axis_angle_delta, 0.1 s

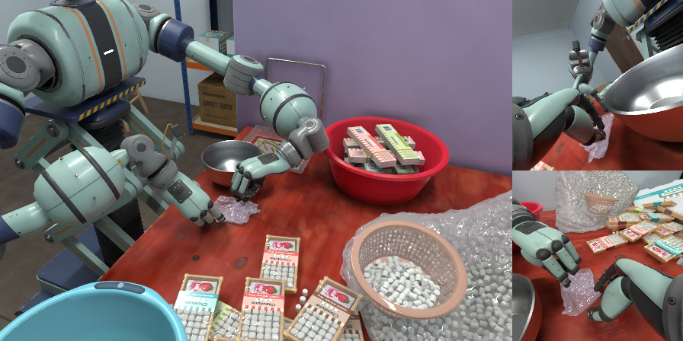R 465 -154 17, 9 54 -84, 87 -45 -19, 19, tips 14 23 125, 19 71 126, 7 44 70, -10 41 62. L 509 -100 28, -29 -31 -91, 61 67 -42, 0, tips 15 -36 125, 21 -48 121, 6 -44 74, -10 -41 66. Camera 816 -736 575, -32 77 -55, 92 39 0

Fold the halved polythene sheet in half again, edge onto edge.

right position: -0.2 -0.1 -0.7; rotation: -0.15 0.98 -0.13 1.2; gripper: 2.2; thumb: 0.0 0.0 0.0; index: 0.4 0.7 0.0; middle: 0.0 0.0 -0.1; ring: 0.0 0.0 0.0
left position: 0.2 0.1 -0.1; rotation: -0.24 0.22 -0.95 0.3; thumb: 0.1 -0.3 -0.1; index: 0.0 0.2 -0.1; middle: 0.0 0.0 0.0; ring: 0.0 0.0 0.0
